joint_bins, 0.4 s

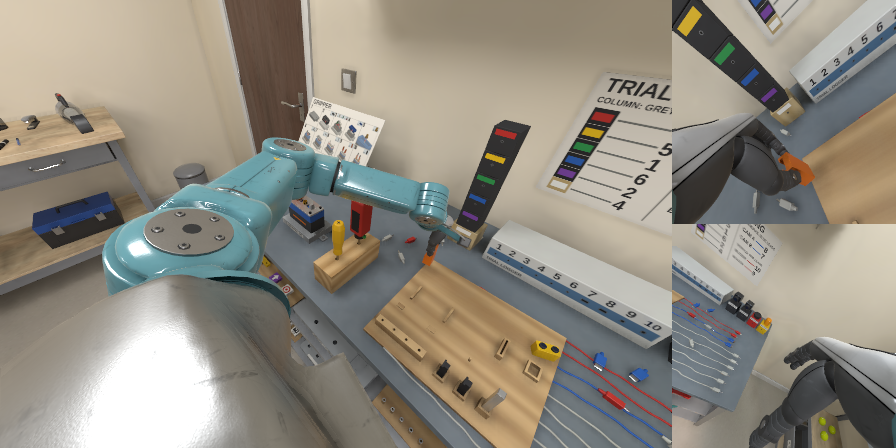R joints 117 93 -73 115 -88 92 -158, 369 -449 405, 0 0 -100, 100 0 0, 96, tips 15 -12 123, 21 106 124, 4 106 125. L joints 74 60 -87 97 41 -62 74, 546 367 94, 0 0 -100, -93 -37 0, 10, tips 15 -29 124, 15 -64 125, 7 -44 68. Torso joints 378. Base. Head 61 40. Camera 87 74 583, 37 67 -65, 87 -49 0

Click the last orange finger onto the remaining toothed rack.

128 128 128 128 128 128 128 255 128 128 128 128 128 128 128 128 128 144 154 128 104 168 154 68 0 128 128 128 128 128 128 128 128 125 128 128 128 128 128 128
